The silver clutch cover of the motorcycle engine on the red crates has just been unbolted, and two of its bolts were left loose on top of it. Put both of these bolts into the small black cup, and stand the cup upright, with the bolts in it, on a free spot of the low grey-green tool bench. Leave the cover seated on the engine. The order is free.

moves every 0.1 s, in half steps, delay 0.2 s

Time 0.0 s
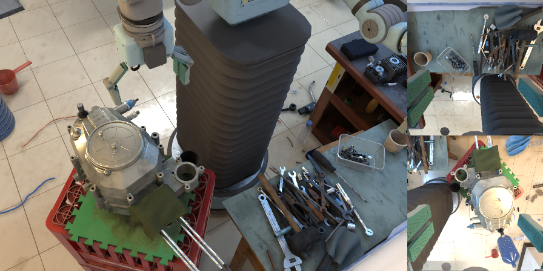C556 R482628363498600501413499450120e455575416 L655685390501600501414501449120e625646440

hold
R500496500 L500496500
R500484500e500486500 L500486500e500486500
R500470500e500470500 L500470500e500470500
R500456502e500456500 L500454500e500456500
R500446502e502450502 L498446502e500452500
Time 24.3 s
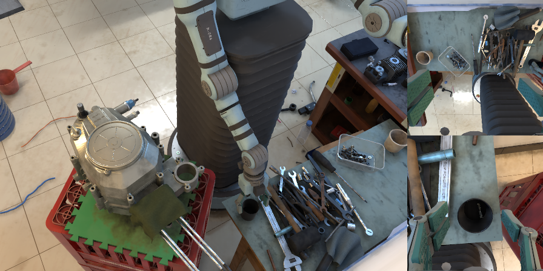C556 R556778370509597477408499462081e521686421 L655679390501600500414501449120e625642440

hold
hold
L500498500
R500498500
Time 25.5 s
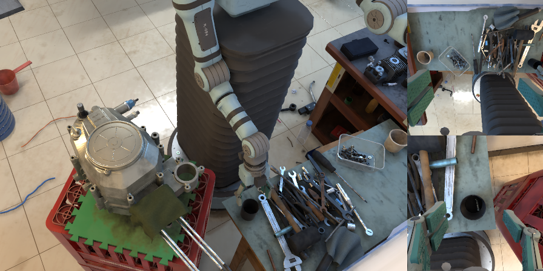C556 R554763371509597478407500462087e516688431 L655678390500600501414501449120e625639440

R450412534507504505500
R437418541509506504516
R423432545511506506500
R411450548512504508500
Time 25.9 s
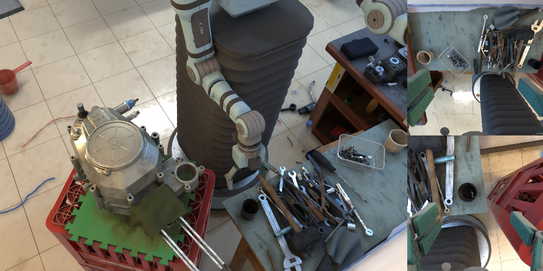C556 R546744377507598481407500464105e511691440 L655678390500600501414501449120e625639440

R399470548512504508500
R390490544512506508500
R386510532512506508500
R388522520512504508500
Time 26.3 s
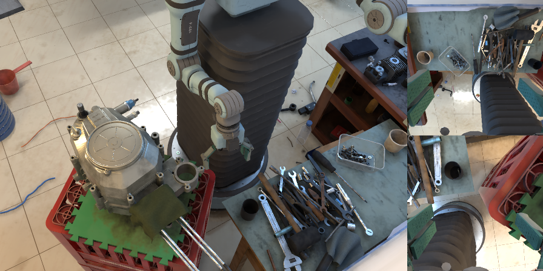C556 R528734387504599486406499467115e496692444 L655678390500600501414501449120e625639440

R398528501509502506500
R414528488507502505500
R435524482
R454516482503500504500
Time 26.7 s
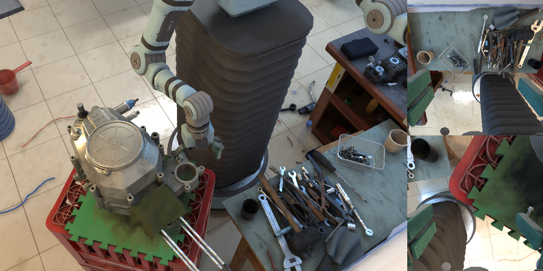C556 R506739389500600492405498469115e470687442 L655678390500600501414501449120e625639440

R475506488
hold
R500500502
hold
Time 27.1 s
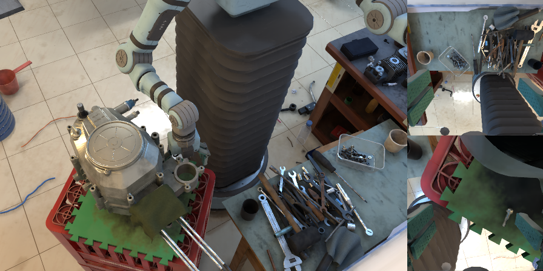C556 R498742386499600494405497469115e461682438 L655678390501600501414501449120e625639440

R500502500
R493512497
R487522496
R487528496
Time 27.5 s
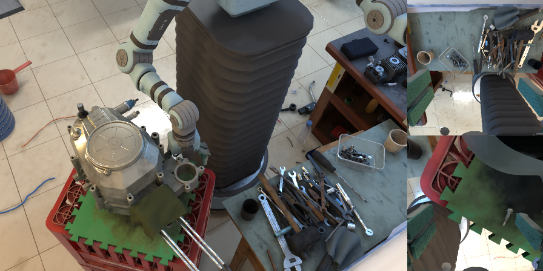C556 R498742386498600494405497469115e461682438 L655678390501600501414501449120e625639440

R491524498
R496514501
R498504500
hold
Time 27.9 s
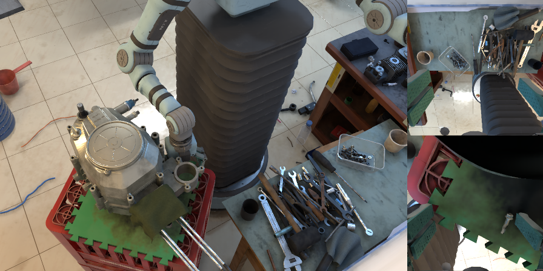C556 R496747386499600495405497469115e461682438 L655678390501600501414501449120e625639440

hold
R504498501500500498500
R511496502
R515498503502500498500
R517498505
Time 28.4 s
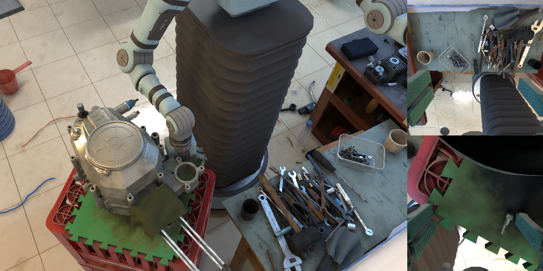C556 R496747386499600494405497469115e461682439 L655678390501600501414501449120e625639440

R518500507
R516500507
R514500508
R514500510
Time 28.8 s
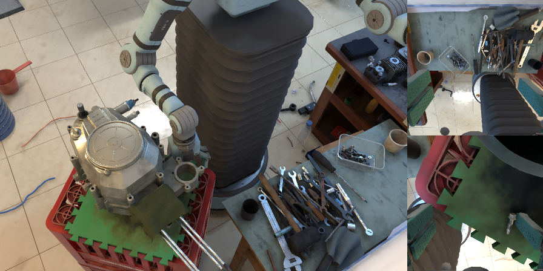C556 R499747387500600495405498469115e464684439 L655678390501600501414501449120e625639440

R514500510
R514500510
R512500510
R508500509
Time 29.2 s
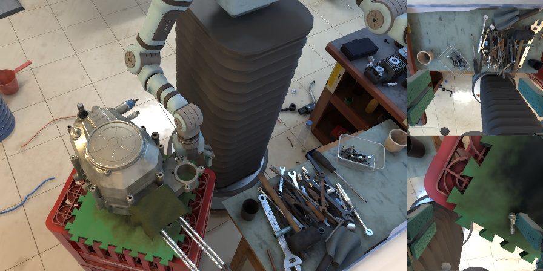C556 R502747388500600495405498469115e466685441 L655678390501600501414501449120e625639440

R499494504
R488486500500500502485
R481486496
R478490494500500500470
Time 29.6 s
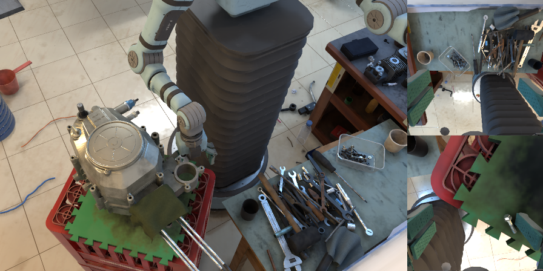C556 R504747390500600495405498469115e467686443 L655678390501600501414501449120e625639440

R478492492
R478492494498500502482
R478492494
R478492494500500502475
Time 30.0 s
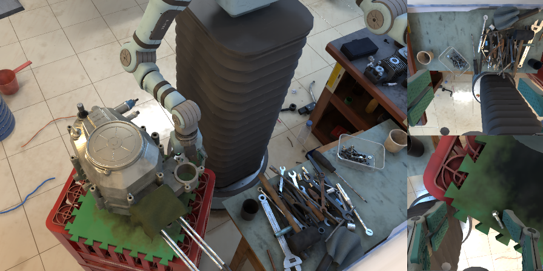C556 R499744389500600495405498469085e462683440 L655678390501600501414501449120e625639440

R480494494
R480498494498500502476
hold
R494500499
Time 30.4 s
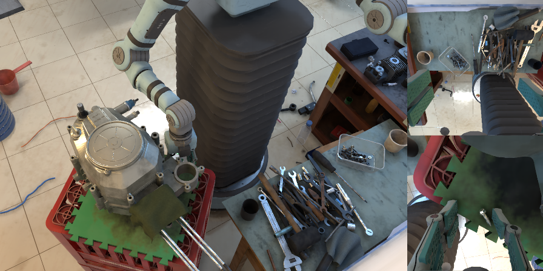C556 R495743387498600494405497469052e458680438 L655678390500600501414501449120e625639440

hold
R500500500
hold
hold
R500500502500492502500
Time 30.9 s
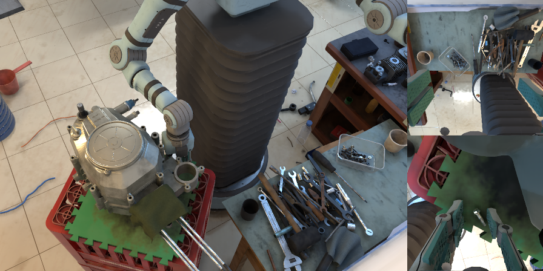C556 R494743387497600494405495469037e457679438 L655678390501600501414501449120e625639440

R500500502503484506500
R498502502503476507500
R498502502503470507500
R500502502503470507500
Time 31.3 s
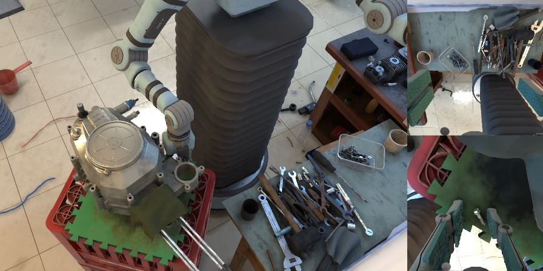C556 R493743387495600494408494462037e457680438 L655678390501600501414501449120e625639440

R500502500501472506487
R498504500501476506500
R498504500501482504500
hold
